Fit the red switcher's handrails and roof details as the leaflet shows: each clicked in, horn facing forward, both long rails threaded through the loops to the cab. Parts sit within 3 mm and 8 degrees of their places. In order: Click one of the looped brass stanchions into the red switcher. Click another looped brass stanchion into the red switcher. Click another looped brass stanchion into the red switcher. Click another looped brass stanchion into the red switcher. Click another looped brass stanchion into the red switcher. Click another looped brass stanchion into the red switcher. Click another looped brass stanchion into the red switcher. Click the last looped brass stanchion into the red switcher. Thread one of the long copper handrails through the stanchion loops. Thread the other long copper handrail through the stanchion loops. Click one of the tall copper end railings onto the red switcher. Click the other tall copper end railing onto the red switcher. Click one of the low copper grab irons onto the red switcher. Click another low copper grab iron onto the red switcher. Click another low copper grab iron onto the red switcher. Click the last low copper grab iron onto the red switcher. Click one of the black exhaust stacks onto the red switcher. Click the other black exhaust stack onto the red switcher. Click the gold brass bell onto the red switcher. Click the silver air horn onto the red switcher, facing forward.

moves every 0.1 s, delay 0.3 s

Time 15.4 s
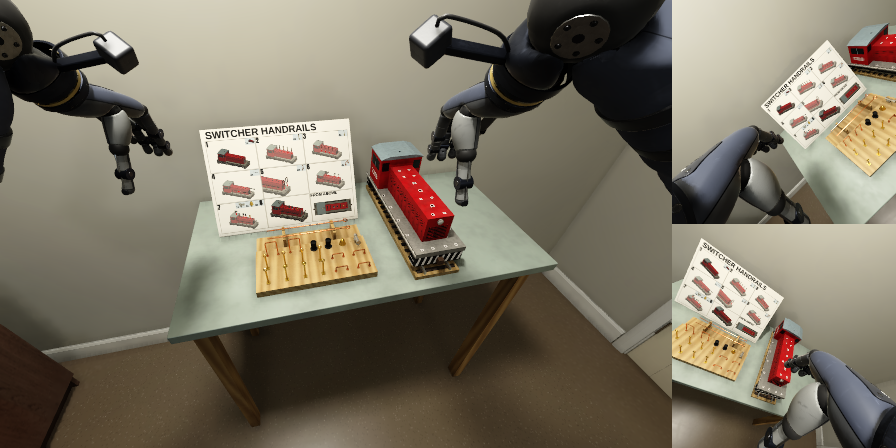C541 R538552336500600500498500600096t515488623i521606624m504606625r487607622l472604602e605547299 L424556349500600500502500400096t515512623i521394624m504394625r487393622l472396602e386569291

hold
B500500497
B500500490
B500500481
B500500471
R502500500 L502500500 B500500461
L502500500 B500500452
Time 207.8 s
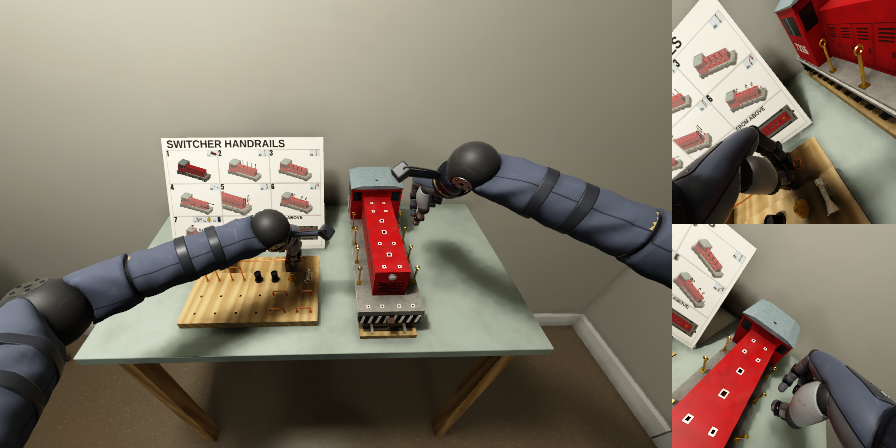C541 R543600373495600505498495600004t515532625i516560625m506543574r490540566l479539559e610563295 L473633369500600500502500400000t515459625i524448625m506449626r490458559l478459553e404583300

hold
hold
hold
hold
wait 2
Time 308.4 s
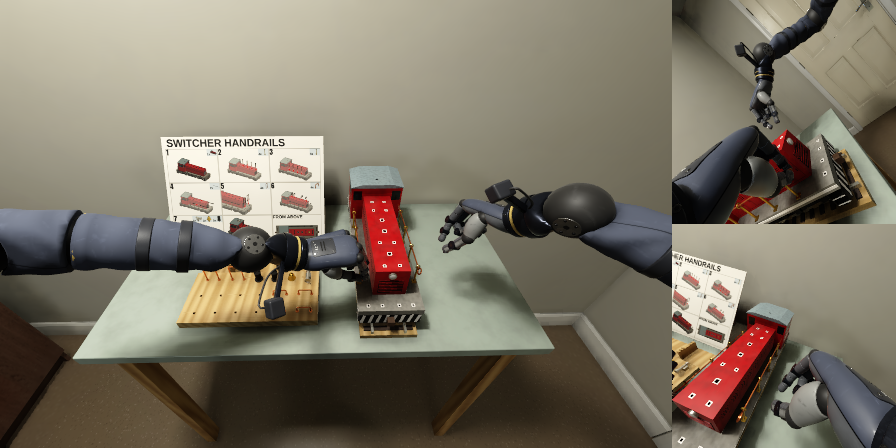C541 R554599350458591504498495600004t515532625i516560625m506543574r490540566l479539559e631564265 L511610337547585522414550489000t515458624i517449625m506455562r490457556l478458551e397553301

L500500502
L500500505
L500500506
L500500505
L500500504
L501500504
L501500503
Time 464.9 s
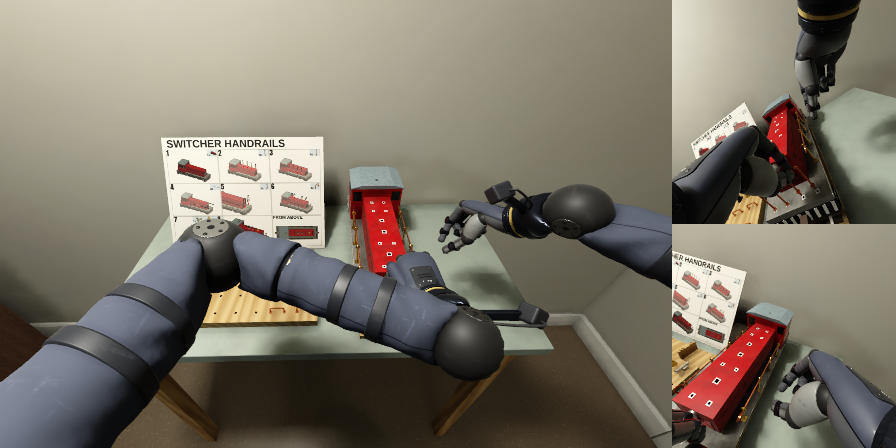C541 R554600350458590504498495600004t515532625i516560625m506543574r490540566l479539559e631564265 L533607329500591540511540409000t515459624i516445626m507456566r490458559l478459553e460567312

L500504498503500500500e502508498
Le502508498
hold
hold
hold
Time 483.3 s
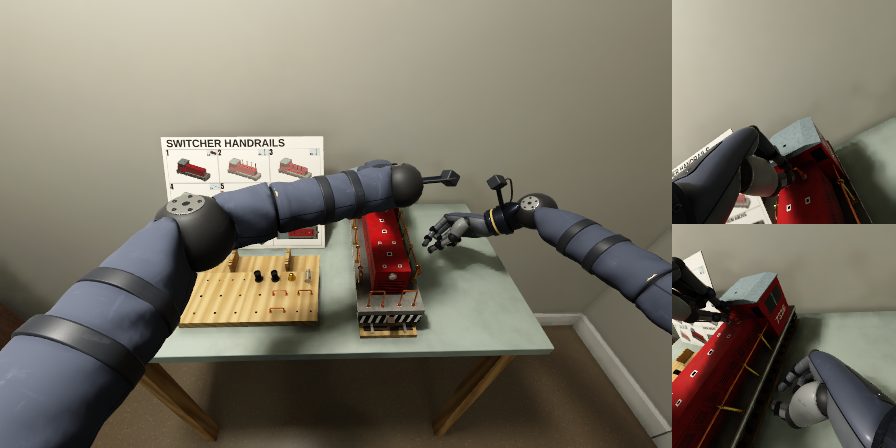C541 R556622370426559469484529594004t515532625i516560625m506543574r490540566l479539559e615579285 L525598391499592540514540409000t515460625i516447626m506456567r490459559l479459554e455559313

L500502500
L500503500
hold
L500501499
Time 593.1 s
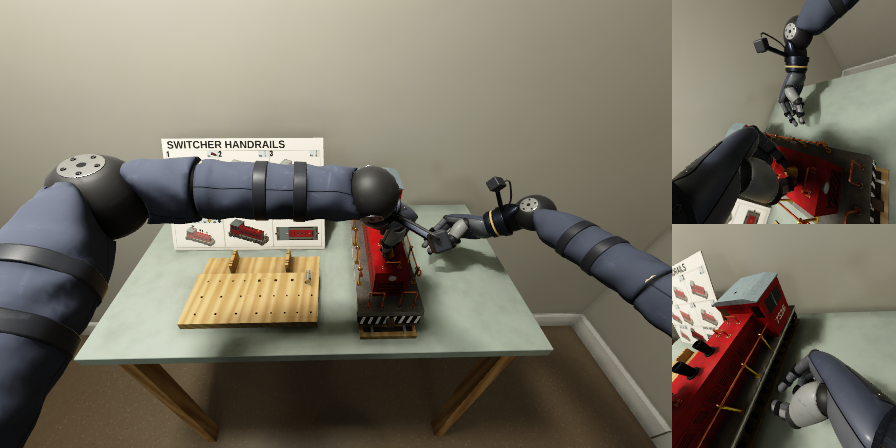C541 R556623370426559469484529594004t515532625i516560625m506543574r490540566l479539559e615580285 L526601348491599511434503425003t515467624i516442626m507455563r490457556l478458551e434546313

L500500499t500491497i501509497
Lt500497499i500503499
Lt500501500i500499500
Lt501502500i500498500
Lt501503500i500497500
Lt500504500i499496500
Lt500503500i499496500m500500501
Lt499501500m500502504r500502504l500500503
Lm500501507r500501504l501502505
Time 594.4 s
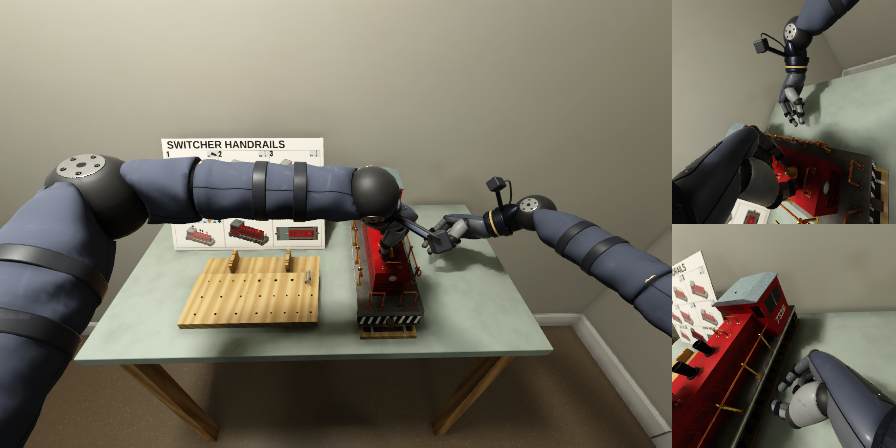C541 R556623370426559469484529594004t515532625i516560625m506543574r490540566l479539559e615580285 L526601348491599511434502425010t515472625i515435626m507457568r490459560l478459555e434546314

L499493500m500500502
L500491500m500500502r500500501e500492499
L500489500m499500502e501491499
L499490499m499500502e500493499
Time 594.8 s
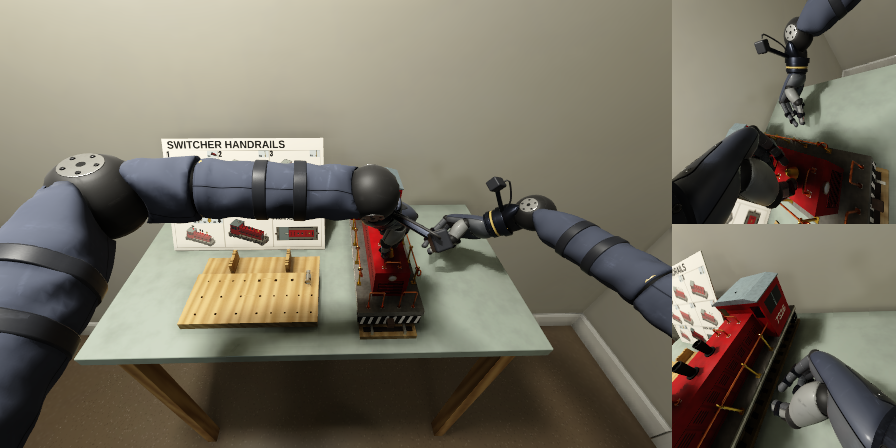C541 R556623370426559469484529594004t515532625i516560625m506543574r490540566l479539559e615580285 L526600348491599511434502425010t515471625i515435626m507457571r490460565l478461559e433545313

L499494500m500499502
hold
hold
hold
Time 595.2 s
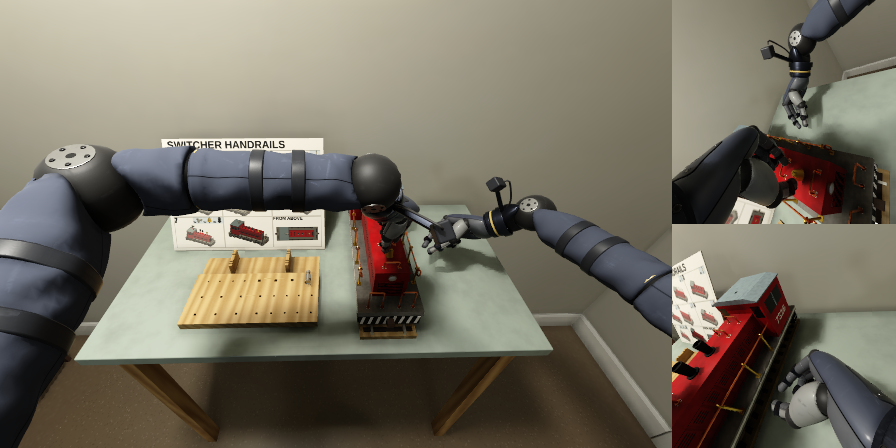C541 R556623370426559469484529594004t515532625i516560625m506543574r490540566l479539559e615580285 L526596348491599511434502425010t515471625i515435626m506457573r490460566l478461559e433542313

hold
L490496500503505502500t500499500i500501500
L480493500507510503500
L474492501509512503500
L474492501508512503500
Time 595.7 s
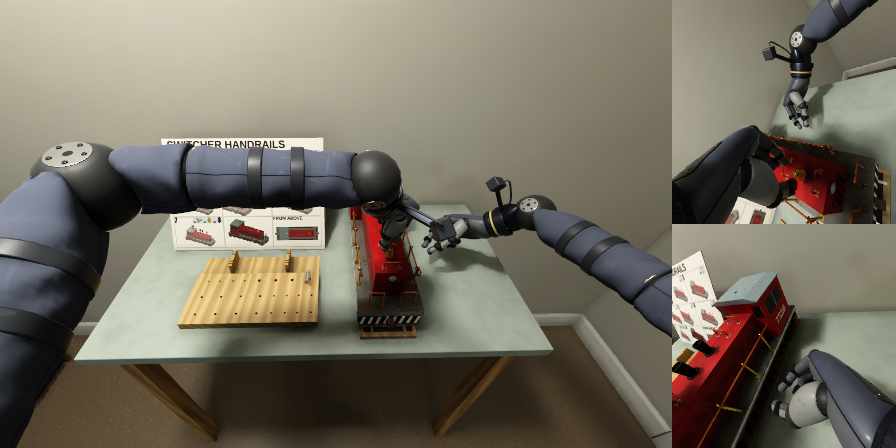C541 R556623370426559469484529594004t515532625i516560625m506543574r490540566l479539559e615580285 L525596348491599511433503425010t515471625i515435626m507456574r490460566l478461559e432542313

L475492502508512503500
L477494502508512503500
L477505503508512503500e473501490
L476516504509511503500
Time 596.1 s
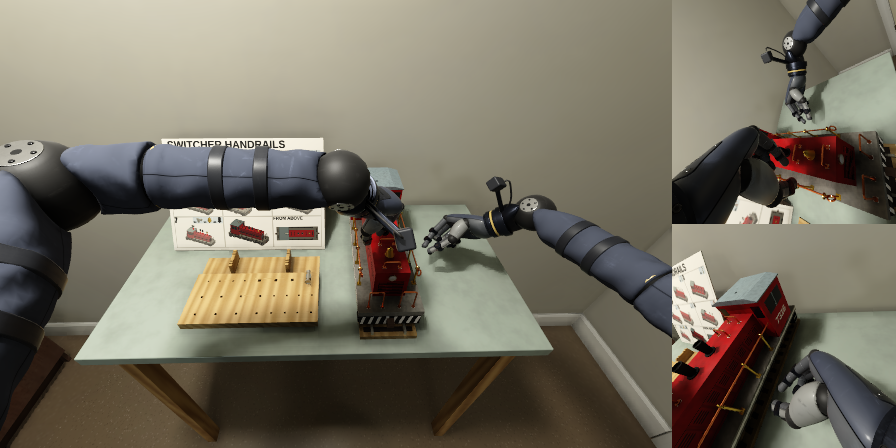C541 R556623370426559469484529594004t515532625i516560625m506543574r490540566l479539559e615580285 L513592349490596527420508441009t515470625i515436626m507456574r490460566l478461559e419541310

L476522504509511504500
L476522504508512504500
L477522504508512503500
L477522504508512503500
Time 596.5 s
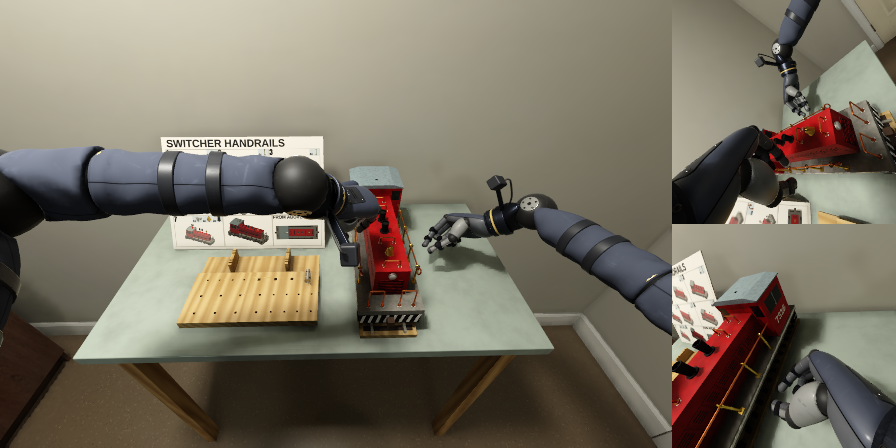C541 R556622370426559469484529594004t515532625i516560625m506543574r490540566l479539559e615579285 L504594351491591540412511455009t515470625i515436626m507456574r490460566l478461559e408542306

L476523504508512503500
L476525504508511503500
L478532505508510503500e482516489
L480539507507510503500
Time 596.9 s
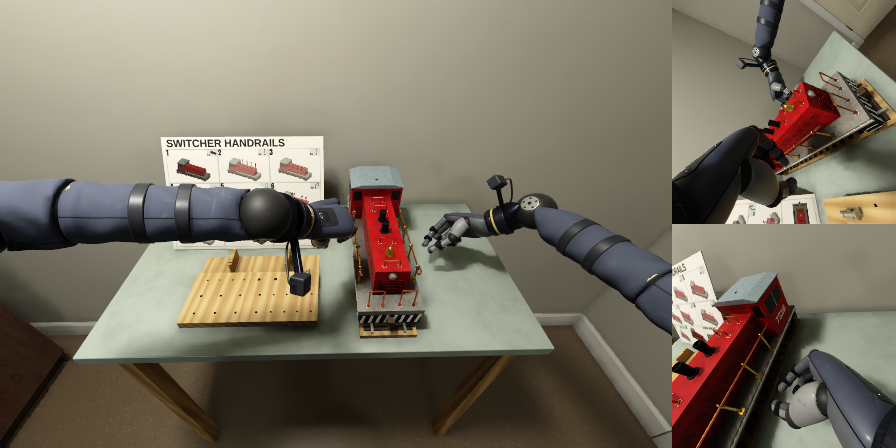C541 R556622370426559469484529594004t515532625i516560625m506543574r490540566l479539559e615579285 L495604353494585552404510473009t515470625i515436626m507456574r490460566l478461559e397549301

L480542508507510503500
L482541507506509502500
L489530504504505501500
L496519501
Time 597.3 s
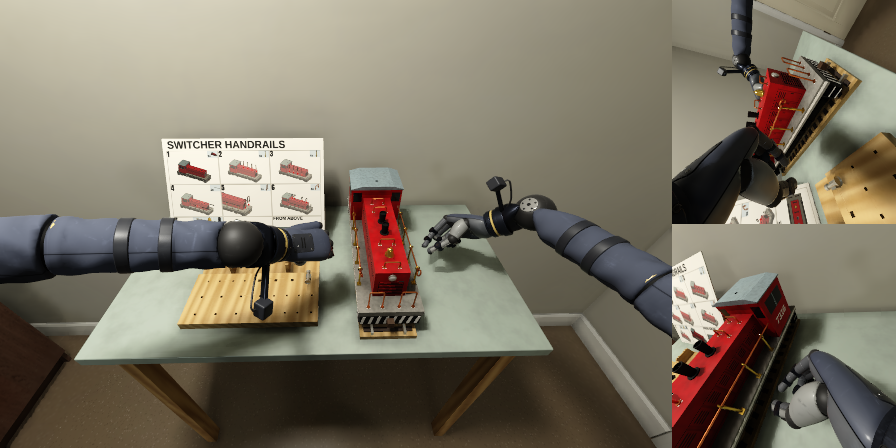C541 R556623370426559469484529594004t515532625i516560625m506543574r490540566l479539559e615580285 L485620356500578562401508489009t515470624i515436626m507456574r490460566l478461559e391558297

L500512500
L501511500
L501510500
L500508500
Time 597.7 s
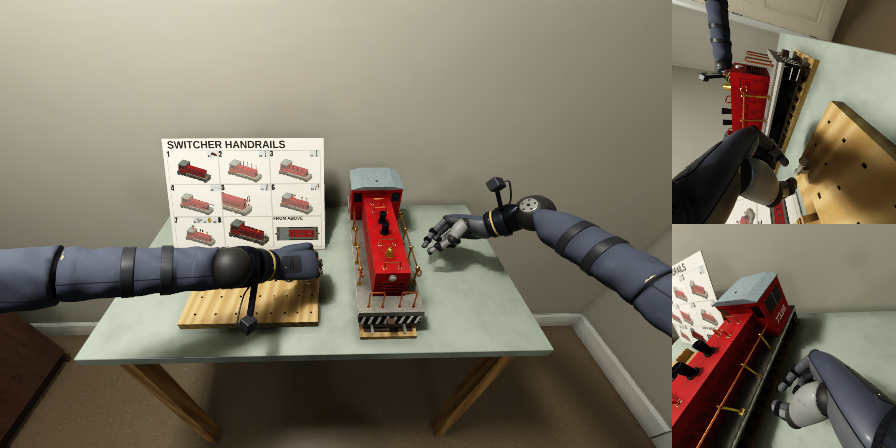C541 R556623370426559469484529594004t515532625i516560625m506543574r490540566l479539559e615580285 L481631358503575566400507496009t515470625i515436626m507456574r490460566l478461559e390565295

L500506500
L500504500
hold
hold
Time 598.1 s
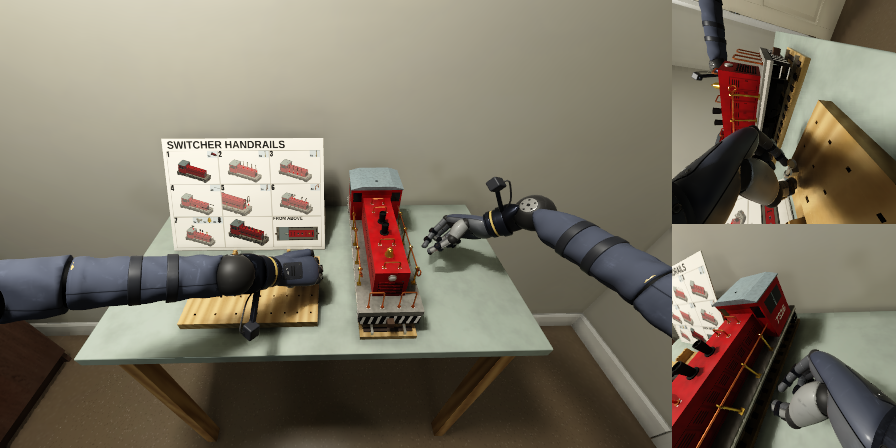C541 R556623370426559469484529594004t515532625i516560625m506543574r490540566l479539559e615580285 L482635358503575566400507496009t515470625i515436626m507456574r490460566l478461559e390568295

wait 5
L500501501t501501500
Lt501496500i501506500
Lt500495500i501507500
Li501507500
Lt501495500
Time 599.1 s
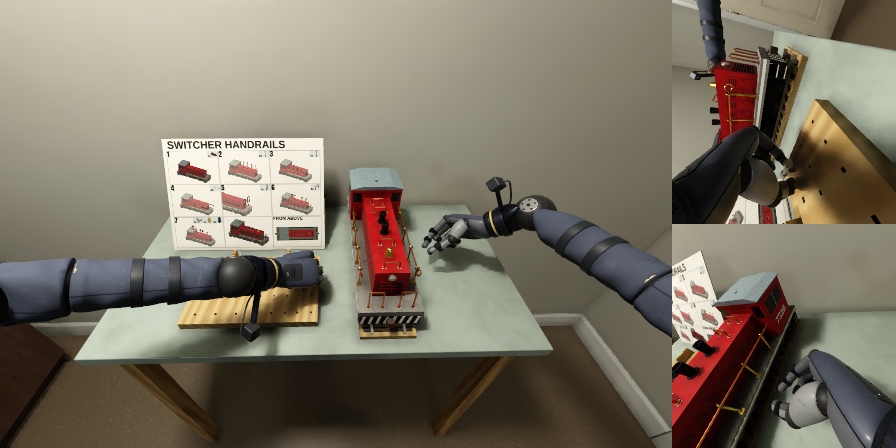C541 R556623370426559469484529594004t515532625i516560625m506543574r490540566l479539559e615580285 L482636358503575566400507496008t515470624i515437626m507456574r490460566l478461559e391569295

Lt501497500i500502499
Lt501495499i501507498m500500499
Lt502491497i502512496m500500497r500500497l501500498
Lt502488496i503515495
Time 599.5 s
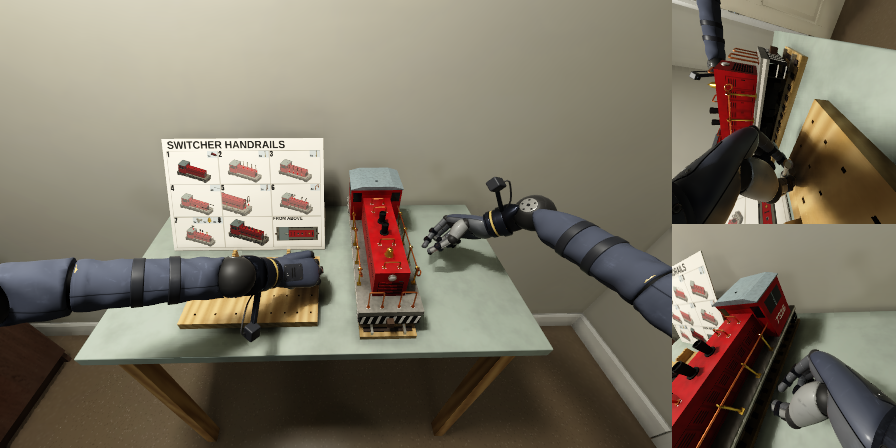C541 R556623370426559469484529594004t515532625i516560625m506543574r490540566l479539559e615580285 L482636358503575566400507496002t514466625i516441626m507456574r490460566l478461559e391569295

Lt502492497i502511496m500500497r500500497l501500497
L499501500t501496499i501507498m500500497r500500497
Lt501495498m500500497l500500498
Lt501493498i501509497m500500497r500500497l500500498
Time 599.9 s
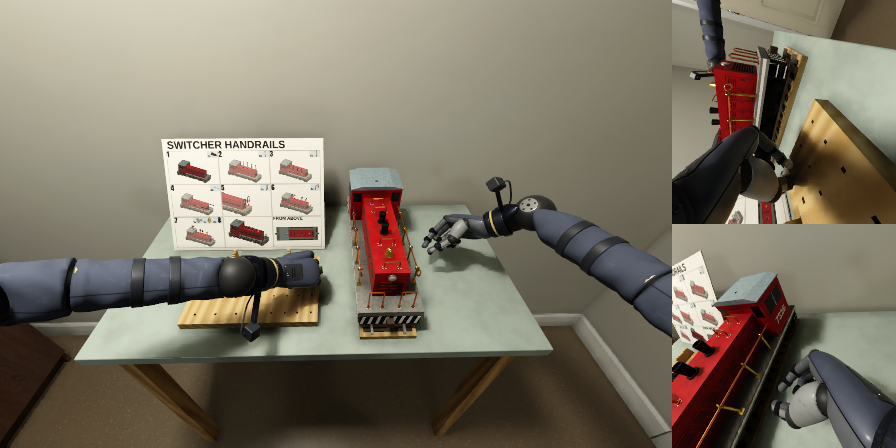C541 R556623370426559469484529594004t515532625i516560625m506543574r490540566l479539559e615580285 L482636358503575566400507496000t514465624i517443626m507456571r490460563l479461557e390569295

Li501511497m500500497l500499498
Lt502491497i502512496m500500497r500499497l500499498
R499500500 Lt502490497i502513496m500500497l500499498
Lt502489497i502514495m500500497r500499498l500499498
Lm500499498r500499498
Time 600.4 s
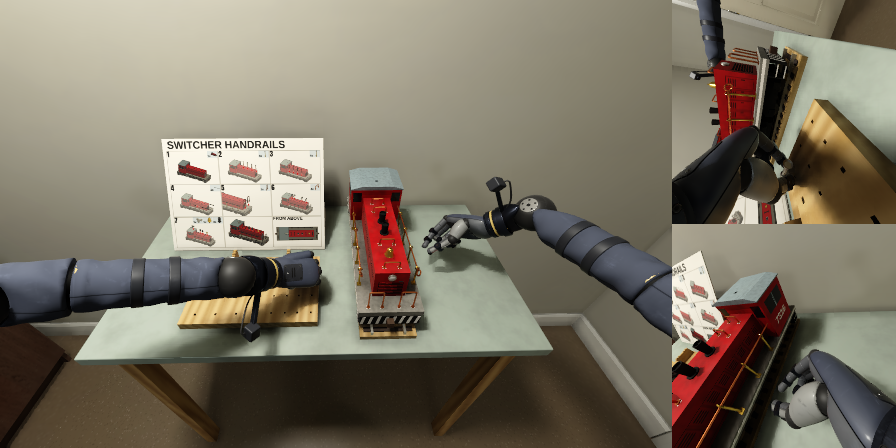C541 R556623370426559469484529594004t515532625i516560625m506543574r490540566l479539559e615580285 L482636358503575566400507496001t514465624i516443626m507456566r490460559l479460554e390569295

Lm500499498l500499499
Lr500499499l500499499
hold
R500500500 L499500500
L499498500
L499497500
L500495500
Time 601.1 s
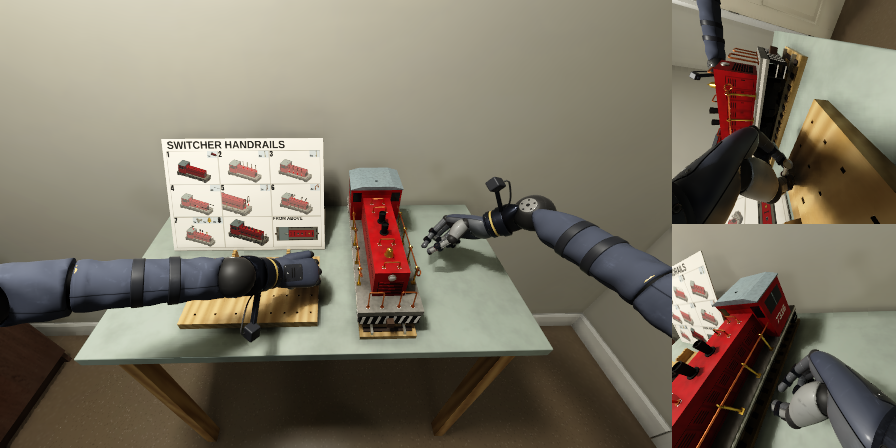C541 R555623370426559469484529594004t515532625i516560625m506543574r490540566l479539559e615580285 L482636358503575566400507496001t514465624i516443626m507455563r490458556l478458551e390569295

L500493500
L500492500
L500490500t500492498i501510497r500499499
L500488500t500495499i501506498m500500501r500499500l500500501
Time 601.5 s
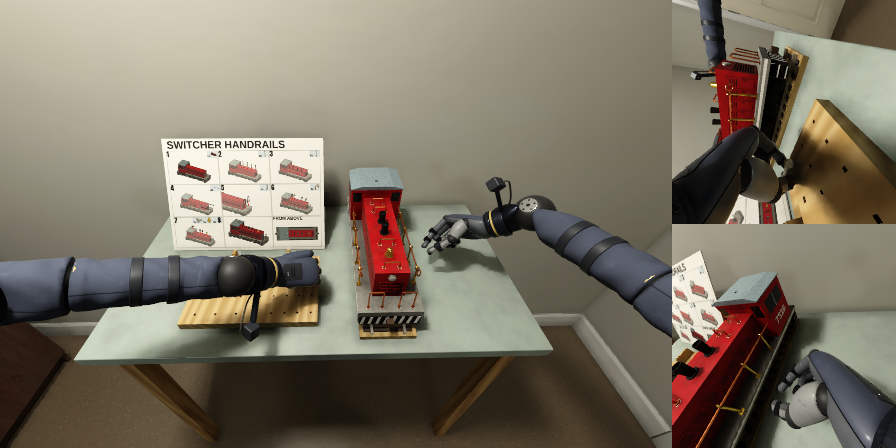C541 R556623370426559469484529594004t515532625i516560625m506543574r490540566l479539559e615580285 L482635358503575566400507496001t515465624i516443626m507455563r490458556l478458551e390568295

L500485500t500494498m500501502r500500502l501501502
L500483500m500501503
L502483501r500501502
L503484504
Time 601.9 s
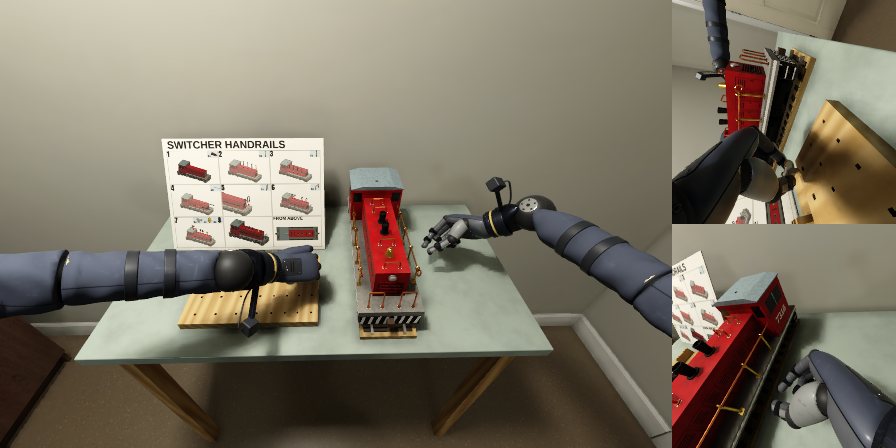C541 R556623370426559469484529594004t515532625i516560625m506543574r490540566l479539559e615580285 L481630358503575566400507496002t515466625i516443626m507455564r490457557l478458552e390563295

L505482506
L505479507
L505475509e509471506
L506471510e512466506
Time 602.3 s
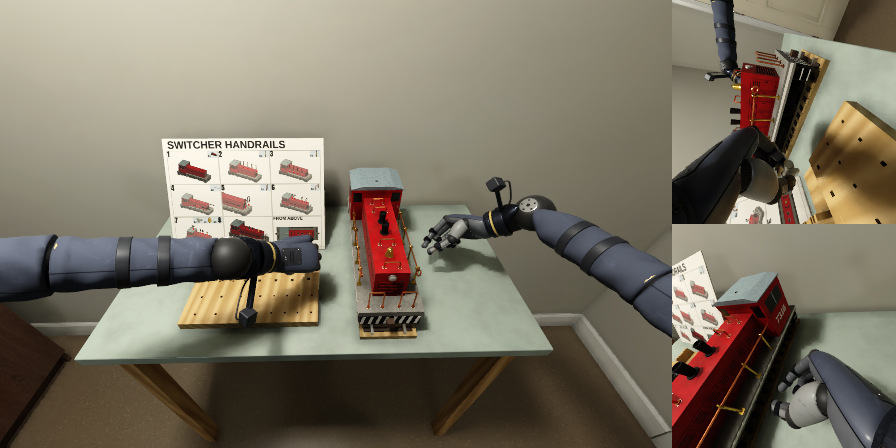C541 R556623370426559469484529594004t515532625i516560625m506543574r490540566l479539559e615580285 L482623360503575566400507496001t515466624i516443626m507456566r490458559l479459553e391557297

L507468511e512465504
L509467513
L515470518
L522476522
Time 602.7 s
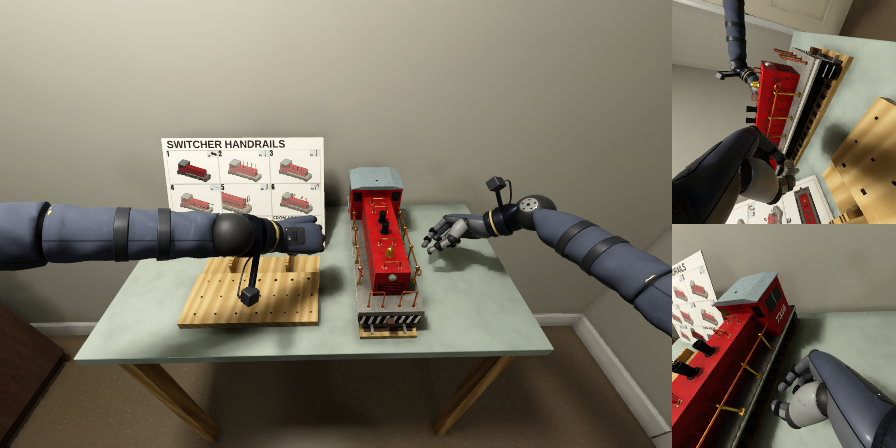C541 R556622370426559469484529594004t515532625i516560625m506543574r490540566l479539559e615579285 L485611364503575566400507496001t515466624i516443626m507456566r490458559l479459553e395543299

L525478525
L526477525e540472509
L526476525e531489509
L525476525e522506511
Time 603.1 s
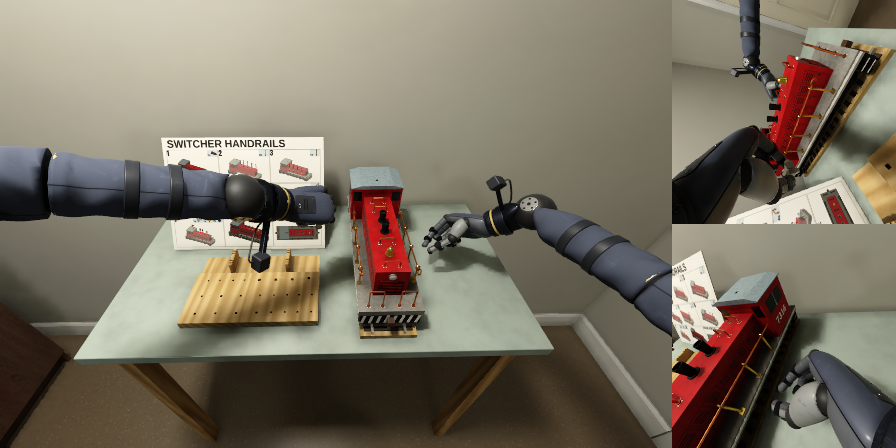C541 R556622370426559469484529594004t515532625i516560625m506543574r490540566l479539559e615580285 L492599372503575566400507496001t514466624i516443626m507456566r490458559l479459553e408529302

L524478526i501507498m500500501l500500501e519515512
L524481526t500492498i501508498e522517512
L526488526t501491497i502509497m500500499r499499499l500500499e527519512
L527495525t501490497i502510496m500500498r499499498e531521512
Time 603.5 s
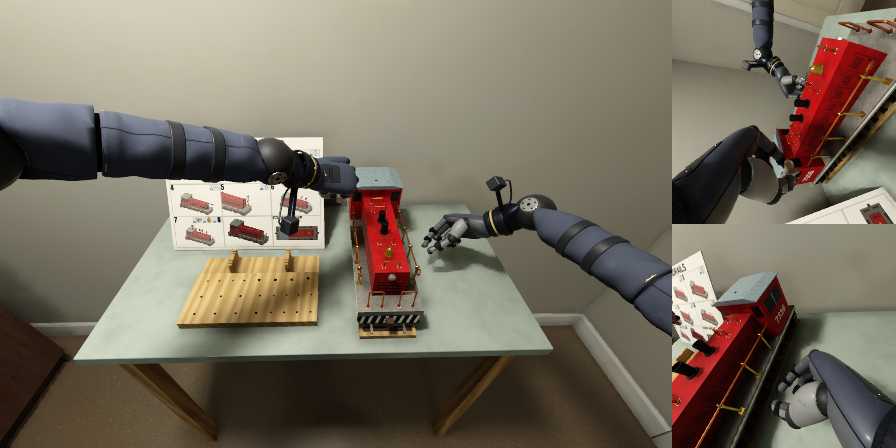C541 R556622370426559469484529594004t515532625i516560625m506543574r490540566l479539559e615580285 L503590383502575566400507496001t514466624i516443626m507456566r490458559l479459553e420529307

L525499524t502489497i502511496m500500497l500499498e532521510
R500499500 L523500522t502488496i502512496m500499498r500499498e533519508
L519503518e530517506
L516506514e526516504
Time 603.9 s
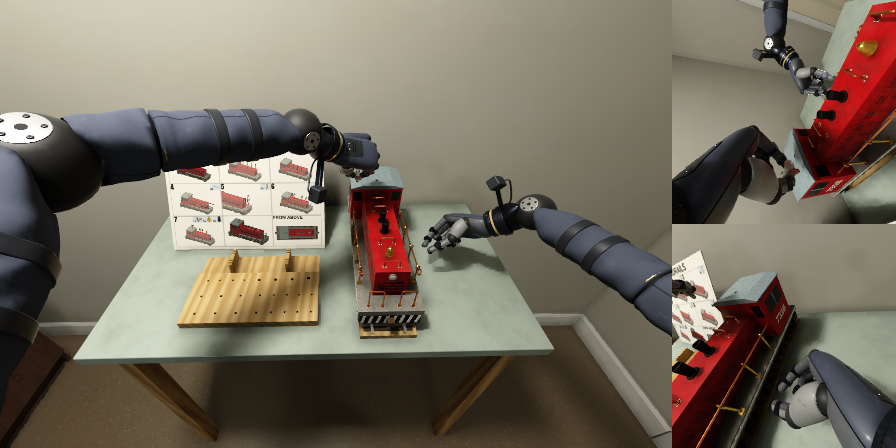C541 R556622370426559469484529594004t515532625i516560625m506543574r490540566l479539559e615579285 L515585394503576565400507496001t514465624i516443626m507456565r490458558l478459552e433537312

L512507510m500500499e520513502
L508506507t501492498i500509497
L504506503t501495499i500506498m500500501
L501505501m500501502r500501502l501501501
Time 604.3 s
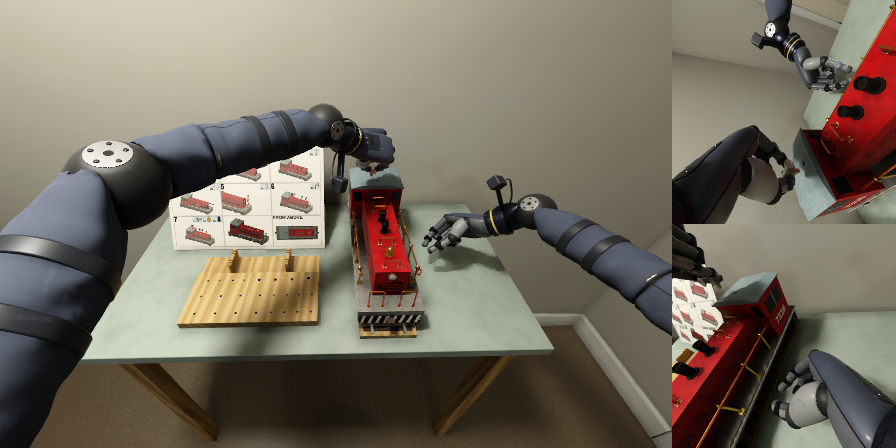C541 R556622370426559469484529594004t515532625i516560625m506543574r490540566l479539559e615579285 L523587401503576565400507496001t514465624i517443626m507455563r490457556l478458551e444544314

Lm500501503l501501502
Lr500501502
hold
hold
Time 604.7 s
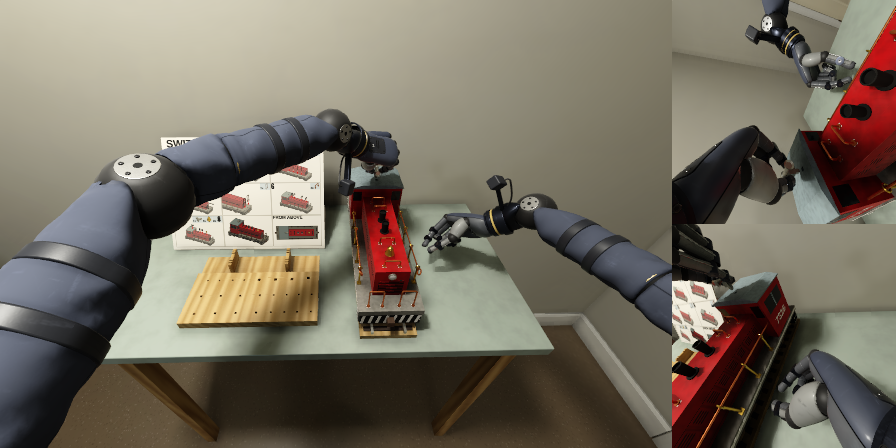C541 R556622370426559469484529594004t515532625i516560625m506543574r490540566l479539559e615579285 L524589403503575566400507496002t514466624i516443626m507456564r490458557l479459552e446546314

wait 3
L501500500499499500500
L502501500
L503502499499498500500
L502502499499498501500
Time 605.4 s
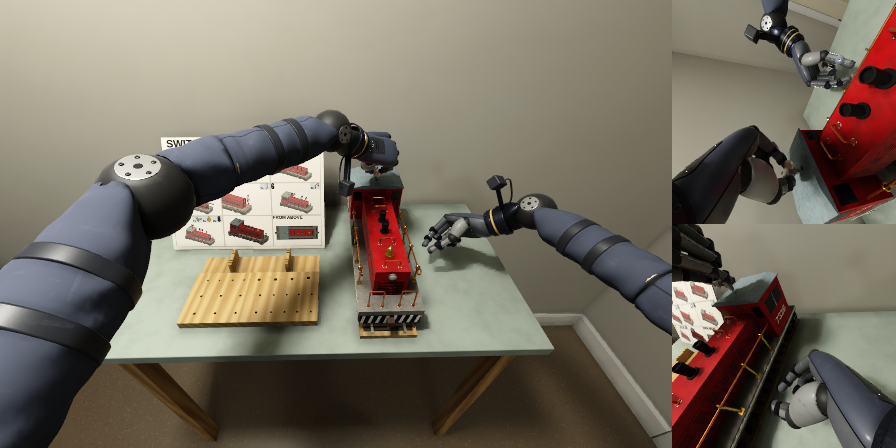C541 R556622370426559469484529594004t515532625i516560625m506543574r490540566l479539559e615579285 L524589403502576565400507495001t514466624i516443626m507456566r490458559l479459553e447546314

L501501499
L500501500e500506501
L500501500
hold
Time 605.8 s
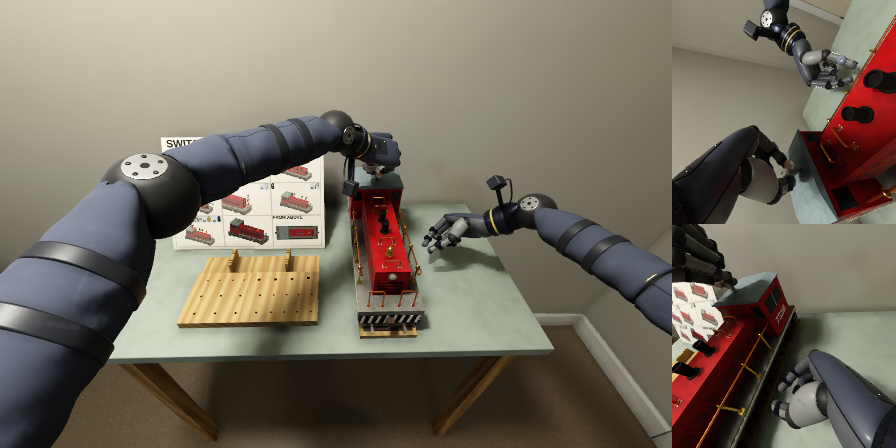C541 R556622370426559469484529594004t515532625i516560625m506543574r490540566l479539559e615579285 L525590403500576564400506493001t514466624i516443626m507456566r490458559l479459553e448546314

hold
hold
hold
hold
hold
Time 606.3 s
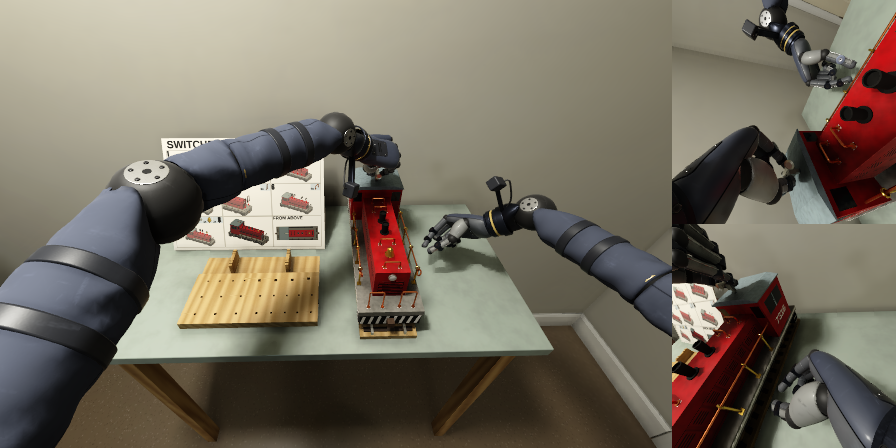C541 R556622370426559469484529594004t515532625i516560625m506543574r490540566l479539559e615580285 L525591403500576564400506493001t514466624i516443626m507456566r490458559l479459553e448548314

L500500500
L500501500
L500502499
hold
L499501500
L500502500
L500502499
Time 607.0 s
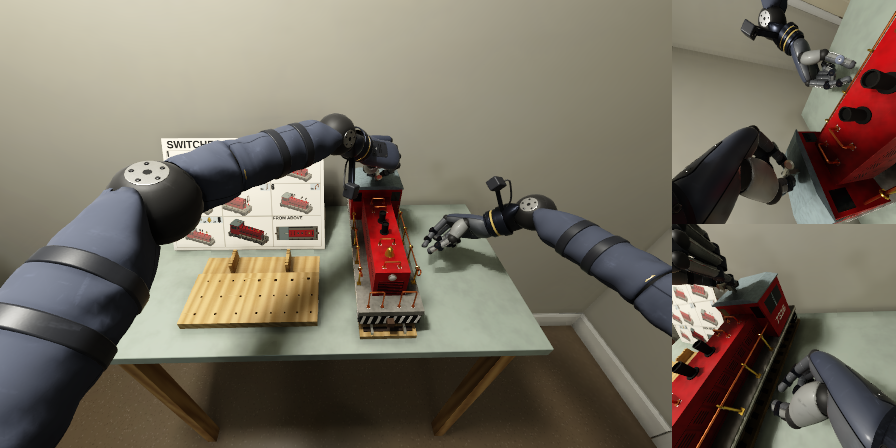C541 R556622370426559469484529594004t515532625i516560625m506543574r490540566l479539559e615580285 L525592403500576564400506493001t514466624i516443626m507456566r490458559l479459553e448548314

L500502499
hold
L500500500
hold
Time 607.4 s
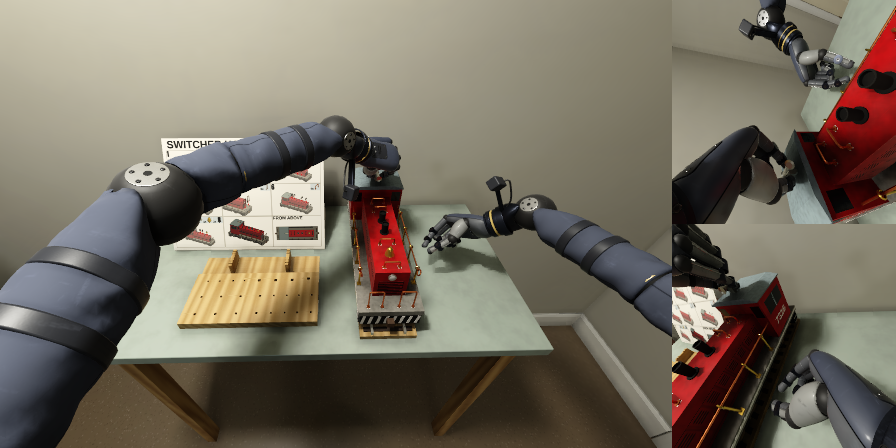C541 R556622370426559469484529594004t515532625i516560625m506543574r490540566l479539559e615580285 L525592403500576564400506493001t514466624i516443626m507456566r490458559l479459553e448549314

hold
hold
hold
hold
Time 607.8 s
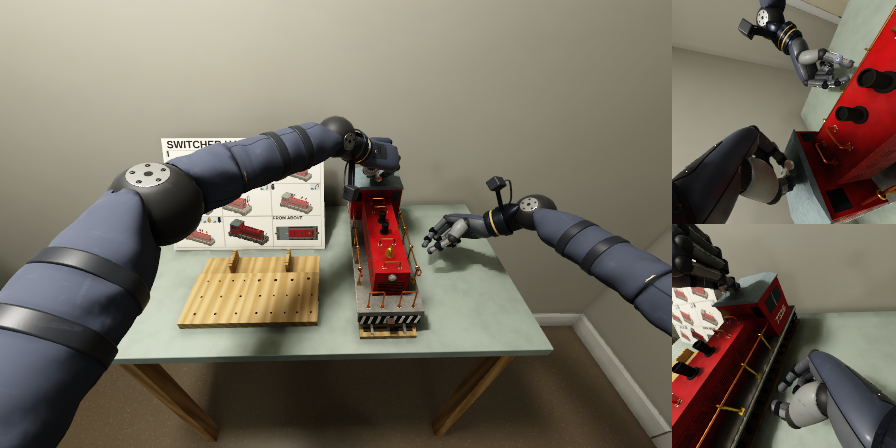C541 R556622370426559469484529594004t515532625i516560625m506543574r490540566l479539559e615580285 L525593403500577564400506493001t514466624i516443626m507456566r490458559l479459553e448549314

L500500500t502491497i501508497
L499501500t502490497m500500499r500499499l500500499
Li501509497r500499498
L500502500m500499498l500499498
L500502500
L500502500r500500499
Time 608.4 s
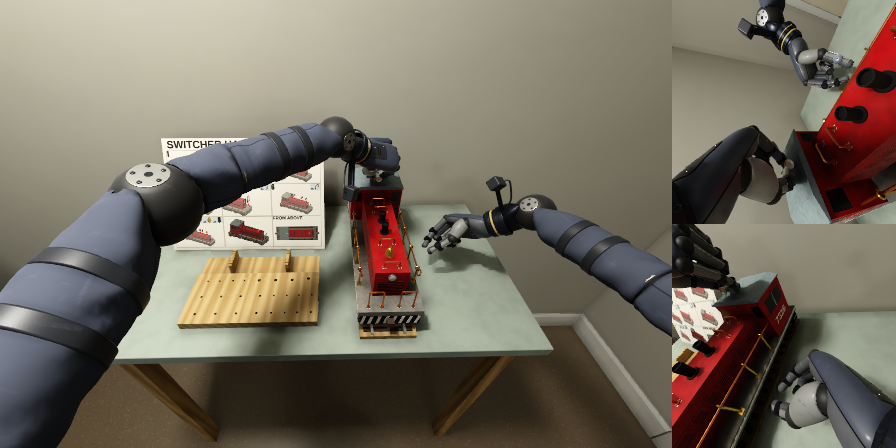C541 R556622370426559469484529594004t515532625i516560625m506543574r490540566l479539559e615580285 L525593403500576564400506493001t515465624i516443626m507456565r490458558l479459553e448549314

L500503500m500500499
L500504500
Lt502488497i502511497
L500504500t503486496i502513496
